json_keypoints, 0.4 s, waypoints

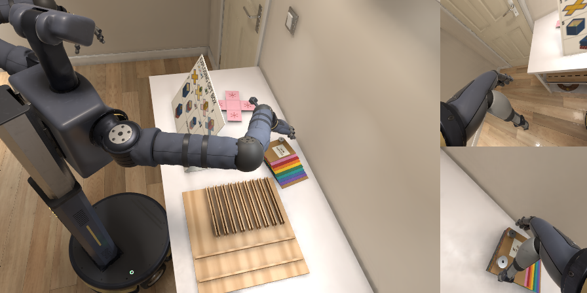R 624 -411 76, 0 0 -100, 91 -41 0, 96, tips 15 -19 118, 21 113 120, 4 114 121, -12 115 117, -28 112 97. L 317 374 283, 0 0 -100, -100 0 0, 96, tips 15 12 123, 21 -106 124, 4 -106 125, -13 -107 122, -28 -104 102. Base. Camera -168 -729 1002, 50 38 -78, 66 -75 6
{"right": {"points": [623.7, -410.3, 195.5, 570.8, -387.0, 75.5, 676.8, -434.2, 75.6], "thumb": [14.9, -19.5, 118.4], "index": [20.7, 112.7, 120.0], "middle": [3.9, 113.9, 120.7], "ring": [-12.1, 115.3, 116.9], "little": [-28.4, 112.3, 96.6]}, "left": {"points": [317.2, 373.9, 402.7, 259.2, 373.9, 282.7, 375.2, 373.9, 282.7], "thumb": [15.0, 12.0, 123.1], "index": [21.1, -105.6, 124.2], "middle": [4.0, -106.2, 125.3], "ring": [-12.6, -106.9, 121.5], "little": [-28.1, -104.4, 102.2]}, "base": [0.0, 0.0, 0.000]}

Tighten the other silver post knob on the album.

{"right": {"points": [621.8, -407.6, 176.8, 567.8, -386.9, 56.7, 675.8, -429.0, 56.9], "thumb": [14.9, -20.6, 118.3], "index": [20.7, 113.6, 119.1], "middle": [3.9, 114.3, 120.5], "ring": [-12.1, 115.3, 117.0], "little": [-28.4, 112.3, 96.9]}}
